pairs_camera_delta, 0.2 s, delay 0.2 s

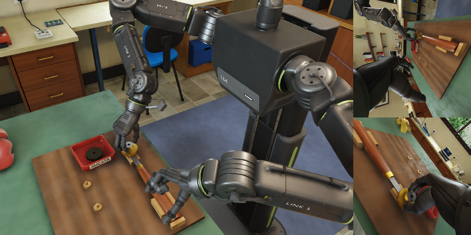R -149 86 953, 0 77 64, -62 50 -60, 32, tips 13 17 104, 20 62 106, 5 61 105, -9 34 52, -18 33 47. L -37 182 638, -63 75 22, 43 57 -70, 70, tips 13 2 105, 20 -80 105, 5 -80 105, -8 -34 56, -18 -33 50. Base. Camera 723, 1 -78 -62

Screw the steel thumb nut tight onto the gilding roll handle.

R: position x=-5 y=-1 z=+0 rotation rx=-0.5 ry=-33.9 rz=-26.9 grip=+1 thumb thumb_x=+0 thumb_y=+0 thumb_z=+0 index index_x=+0 index_y=-1 index_z=-1 middle middle_x=+0 middle_y=+0 middle_z=+0 ring ring_x=+0 ring_y=+0 ring_z=+3 little little_x=+0 little_y=+0 little_z=+1 | L: position x=+0 y=+0 z=+0 rotation rx=+0.0 ry=+0.0 rz=-0.1 thumb thumb_x=+0 thumb_y=-1 thumb_z=+0 index index_x=+0 index_y=+0 index_z=+0 middle middle_x=+0 middle_y=+0 middle_z=+0 ring ring_x=+0 ring_y=+0 ring_z=+0 little little_x=+0 little_y=+0 little_z=+0 | base forward=+0 left=+0 turn_left=+0.0
